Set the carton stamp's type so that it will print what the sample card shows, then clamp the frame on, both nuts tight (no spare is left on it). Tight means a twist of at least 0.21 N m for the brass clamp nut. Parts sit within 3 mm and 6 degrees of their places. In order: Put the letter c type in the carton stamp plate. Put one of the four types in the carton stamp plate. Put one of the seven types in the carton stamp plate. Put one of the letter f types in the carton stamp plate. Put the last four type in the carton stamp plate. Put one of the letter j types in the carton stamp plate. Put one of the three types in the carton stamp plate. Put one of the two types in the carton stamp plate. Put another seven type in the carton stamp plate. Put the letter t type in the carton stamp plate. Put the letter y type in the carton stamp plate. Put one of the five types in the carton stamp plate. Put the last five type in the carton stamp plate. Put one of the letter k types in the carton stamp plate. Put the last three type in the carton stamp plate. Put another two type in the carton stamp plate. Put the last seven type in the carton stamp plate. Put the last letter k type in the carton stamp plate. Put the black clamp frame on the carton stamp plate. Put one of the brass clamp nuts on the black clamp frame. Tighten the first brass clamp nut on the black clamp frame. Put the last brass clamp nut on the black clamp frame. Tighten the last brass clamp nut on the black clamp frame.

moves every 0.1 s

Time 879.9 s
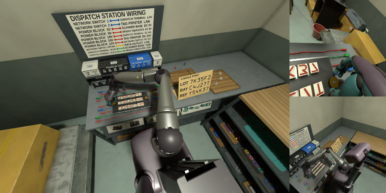C556 R434679355500600501449501414034t515522624i524571626m507571625r490540566l479539560e527606356

R501496499500440500500
R501502498500439499500
R501506498500440499500
R501508499500446499500
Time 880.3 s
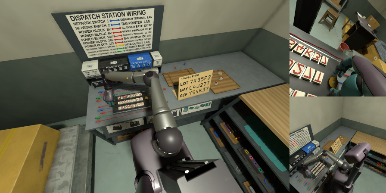C556 R434679355499600501509501400034t515522624i524571626m507571625r490540566l479539560e510609354

R501508499500455499500
R501506499500470499500
hold
hold
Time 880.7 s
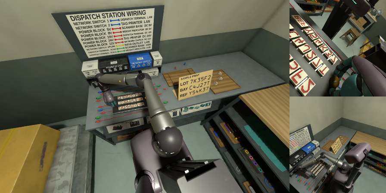C556 R434681355500600500546501411034t515522624i524571626m507571625r490540566l479539560e500610352

hold
hold
hold
R502501500t500506500i500493500m500494500
R503502500t500503500i499498500m500499500
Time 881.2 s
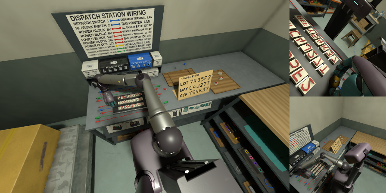C556 R434682355500600500548500412032t515523624i524570626m507570625r490540566l479539560e499610352

Rt501516496i499492498m499493498r500500498l500501498
R502502500t500499500i500494500m500495500r500501500l500501500
Rt500498500i500496500m500496500r500500501
R501500499t501506499i500498499m500499500r500500501l500500501
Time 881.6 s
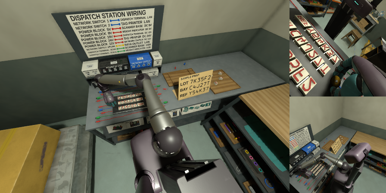C556 R434682355500600500548500412025t514525624i524564626m506565625r490541566l479540559e499610352

R501500500500500500500t503524493i498492497m500493497r500500498l500500498
Rt505537485i498485494m499487493r500500497
Rt505538483i497483493m499484492r500500497l501500497
R501499498500501500500t505538483i497481493m499483493r500500497
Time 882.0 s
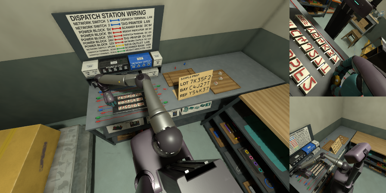C556 R434683355500600500548500412017t515531623i524563624m505563623r490540563l479540557e499610352

R501499498500505500500t504535484r500500497l501501498
R501499498500510500500t504536483r500500497l500500498
R501499498500515500500r500500497l500500498
R501499498500517500500l500500498
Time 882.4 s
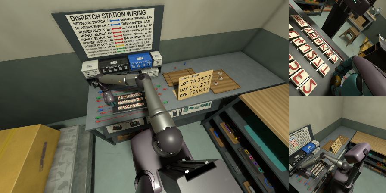C556 R434682355500600501541500409019t514529624i524564625m505564624r490540560l479540554e501610352

R501500498500518500500r500501497l500501498
R501500498500518501500
R500500498499514501500t509536484i497483494l500501498
R500500498
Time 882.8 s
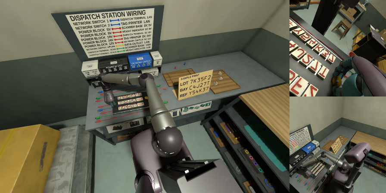C556 R434683355500600501524500403019t510529623i524563625m505565625r490541557l479541552e505610353

Rt511534485i497484494r499501499l500501499
R500500498500502500500i496485494
Rt512533486m500483493r500502499
Ri496485495m500484493
Rt510525491i498489496m500488495
Rt503509498i499496499m500496499r500499500
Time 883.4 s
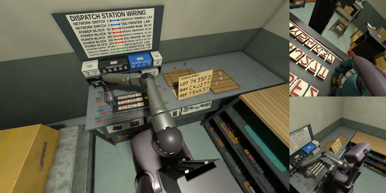C556 R435683355501600500521500402020t510529623i524563625m505565625r490543556l478542551e505611354

R500499498t500499500i500501500m500501500
Rt500497500i500503500m500503500
Rt500496500i500505500m500505500
Rt503494500i500507500m501507500r500499504l500498504
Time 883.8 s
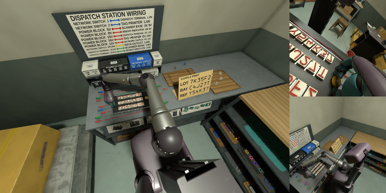C556 R434683355500600500521500402027t509526624i525566625m505568625r490542556l478542551e506611354

R501499499t504496500i499505500m501503500r500499505l500499503
Rt504498500r500499505l500499505
Rt503500500r500499506l501499504
Rl501499504
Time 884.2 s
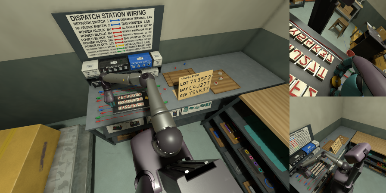C556 R434683355500600500521500402034t514522624i524571625m506571625r490540564l478540557e506611354

Rt501500501r500500502
Rr500500501
Rl500500501
R501498499t501501500
R501491499
R503480498
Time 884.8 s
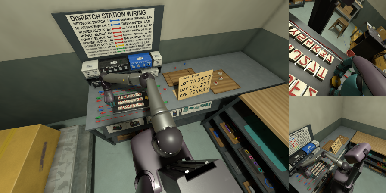C556 R434682355500600500521500402034t515522624i524571625m506571625r490540566l478540559e506610354

R507464495
R514449490
R525437480
R536432469
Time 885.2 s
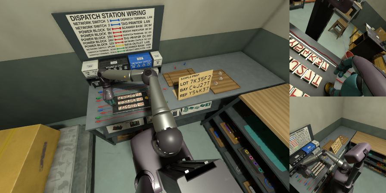C556 R437669353500600500521500402034t515522624i524571625m506571625r490540566l479540559e511603354

R547436458e556460499
R550446454
R540463464
R525480478
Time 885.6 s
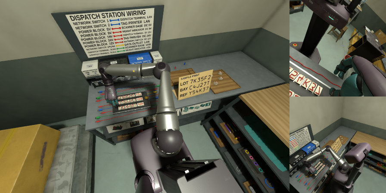C556 R450651341500600501521501402034t515522624i524571625m506571625r490540566l479540559e527590353

hold
hold
hold
hold
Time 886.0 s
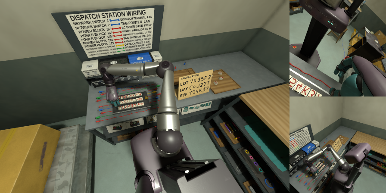C556 R453649338500600500521500402034t515522624i524571625m506571625r490540566l479540559e530589353

hold
R501499499
hold
hold
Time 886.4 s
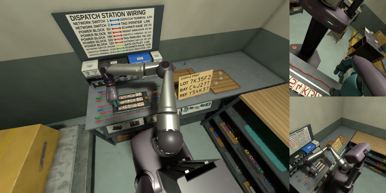C556 R453649338500600500521500402034t515522624i524571625m506571625r490540566l479540559e530589353

hold
hold
hold
hold
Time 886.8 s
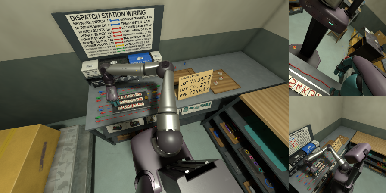C556 R453649338500600500521500402034t515522624i524571625m506571625r490540566l479540559e530589353

done
